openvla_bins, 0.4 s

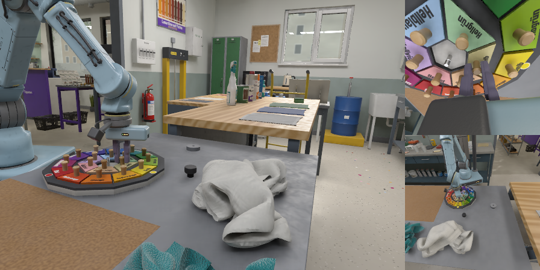R -220 60 690, -3 97 24, 100 3 -3, 14. Base. Camera 268, 3 -97 -23

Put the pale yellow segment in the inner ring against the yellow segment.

128 127 128 128 128 128 35 128 128 128
